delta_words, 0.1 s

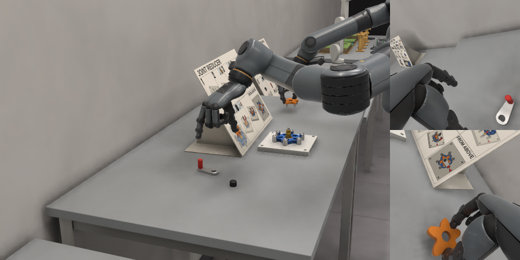R 355 504 1938, 0 100 1, -95 0 -32, 20, tips 16 20 123, 25 67 125, 6 45 64, -13 42 57. L 47 412 1265, 0 100 0, 86 0 51, 63, tips 16 7 124, 28 -99 125, 6 -44 75, -13 -40 66. Camera 1373, -1 31 95, 100 3 0

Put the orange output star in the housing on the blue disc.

R left 11 up 4 near 53 ccw 2 close 15t503516497i499485496m500500500r500500500 L right 0 close 1t500500500i499500500m500500500r500500499
